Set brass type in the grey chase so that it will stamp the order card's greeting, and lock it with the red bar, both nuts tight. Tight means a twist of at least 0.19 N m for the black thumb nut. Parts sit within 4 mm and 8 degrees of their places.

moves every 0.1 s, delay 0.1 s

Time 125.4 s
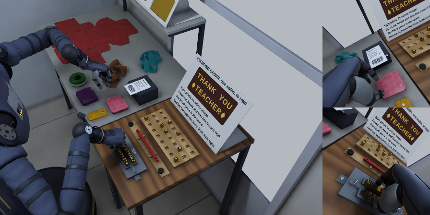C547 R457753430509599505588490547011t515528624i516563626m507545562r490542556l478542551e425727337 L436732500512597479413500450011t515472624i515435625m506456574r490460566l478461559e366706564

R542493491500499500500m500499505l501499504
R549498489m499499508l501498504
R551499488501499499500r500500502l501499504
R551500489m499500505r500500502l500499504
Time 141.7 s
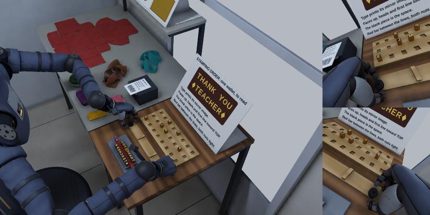C547 R502763405489597522581496558021t515522624i515572625m506543574r490540566l478539559e424722333 L466763468519597484426504433020t515478624i515428625m507457574r490460566l479461559e395722528

R500502500
Ri499500500 Li499501501
Rt499503500i499497500 Lt499497500i499503500
Rt500504500i500496500 Lt500496500i500504500
L500502500i500506500
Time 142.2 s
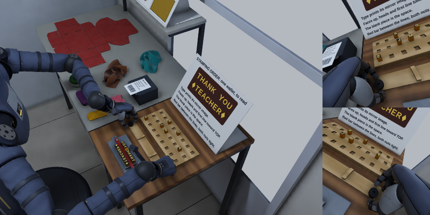C547 R502763406489597522581496558020t515523624i515571625m506543574r490540566l478539559e424722333 L466763468520597484426504433019t515477624i515428626m507457574r490460566l479461559e395722528

Rt500503500i500495500 Lt500497500i500505500
Rt500503501i500495500 Lt500497501i500505500
Ri500494500 Li500507499
Rt500503500i500493499 Lt500497500
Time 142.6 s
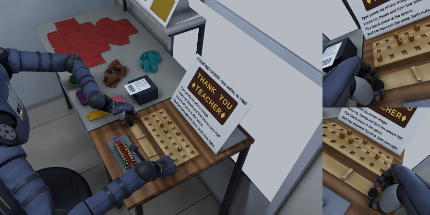C547 R502763406490597522581495558015t515527624i515570626m506543574r490540566l478539559e424722333 L466763468520597485426504433014t515473624i515431626m507457574r490460566l479461559e395722528

Rt500505500i500493500 Lt500495500i500507500
Rt499505500i500493500 Lt500495500
Rt500504500i501494500 Lt500500499i500502500
Rt500503499i501494498 Lt500495498i501507498r500500499
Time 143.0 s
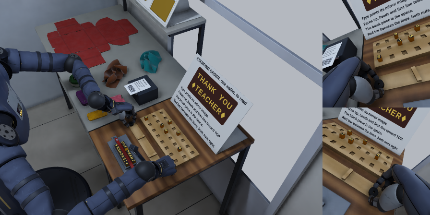C547 R502762406490597522581495558010t515530625i515566627m506543574r490540566l478539559e424722333 L466763468520597485426504433010t515470625i515434626m507457574r490460566l479461559e395722528

Rt501508497i502488496m500500497r500501498l500501498 Lt501490497i502512496m500500497r500500497l501500498
Rt501513495i502484494r500500497l501500497 Lt501486496i502516495
Rt502514495i502485495m500500497l501501497 Lm500500497r500500497l501500497
R499501500t502515496m500500497r500500497l501501497 L499501499t501486496m500500497r500500497l501500497
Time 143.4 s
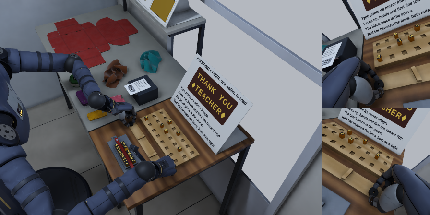C547 R502763406490597522581495558008t515530624i516563625m506544572r490540563l479539557e424722333 L466763468520597485426504433008t515469624i515436625m507456572r490460563l479461558e395722528

R499494500m500500497r500500497 L499493499m500500497
R498485500m500500497l500500498 L499484498500501500500t502486496m500500497r500500497l500500498e503490502
R491475500500501500500t500510497i501490497m500500497r500500497l500500498 L496476491500504500500t502490497i502510497m500500497r500500497l500500498e506486500
R480472499500503500500t500507499i501494499m500500497l500500498 L490474481500506500500t501494499i501506499m500500497l500500498e507488496
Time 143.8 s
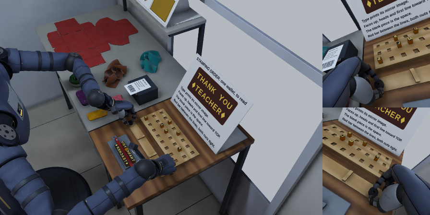C547 R501759406489597522581496558008t516530624i516563625m506544568r491540560l479540555e424721333 L466759468519597484425504434008t515469624i515436625m507456568r490460560l479461555e396720528

R466481499500504500500t500507498m500500497l500501498 L484482468500508500500m500500497r499499498l500499498e508494489
R455493499500504500500t500509498i501492498r499501499 L480492459500509500500m500499498l500499499
R455499499500505500500t500510497i501490497m500501498r499501499l500501499 L480499458500509500500i501507498r499498499l500499500
R461500500500504501500t500511497i501488497m500501498r500501499l500501499 L482502464500508500500
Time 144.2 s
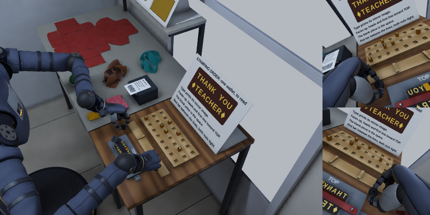C547 R488752405491597522584496554009t516530624i516564626m506544565r490540558l479541553e417712323 L459752455517597482418504442009t515470624i515435626m507456565r490459558l479460553e399718523

R471504501500502501500t501512496i502487496r500501498 L487504474500506501500
R482506501t501514496i502486496l500500499 L492506484
R491505500t501512496i502488496m500500499r500501499l500500499 L497505493499501500500
Rt500508498i501492498r500502499 L499502498
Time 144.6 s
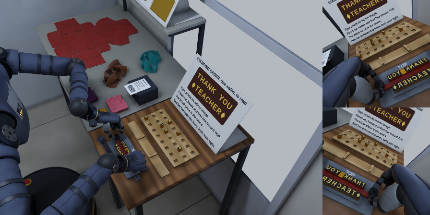C547 R474754405491597523587496550009t516531624i515564625m506545563r490542556l478542551e411704317 L453754442515597481414503450009t515470625i515436625m507455565r490458558l478460553e401720516

Rt500506498i501493498r500501500
Rm500500501l501500501
Rm500500502r500500501 L500500500
R500501501i501494498 L499501499
